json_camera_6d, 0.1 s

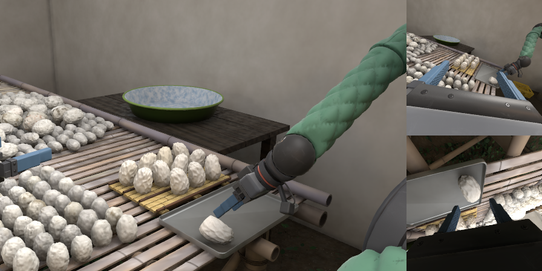R 58 171 950, -64 62 45, -54 6 -84, 67. L -316 23 692, 43 -21 88, 90 16 -41, 110. Camera 561, 4 -95 -32
{"right": {"position": [0.058, 0.171, 0.950], "rotation": [0.548, 0.783, -0.294, -0.537, 0.060, -0.841], "gripper": 0.067}, "left": {"position": [-0.316, 0.023, 0.692], "rotation": [0.057, -0.965, -0.255, 0.900, 0.160, -0.405], "gripper": 0.110}}

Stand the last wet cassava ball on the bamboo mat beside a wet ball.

{"right": {"position": [0.059, 0.178, 0.948], "rotation": [0.554, 0.780, -0.289, -0.529, 0.062, -0.847], "gripper": 0.067}, "left": {"position": [-0.317, 0.023, 0.693], "rotation": [0.055, -0.965, -0.255, 0.900, 0.159, -0.406], "gripper": 0.110}}
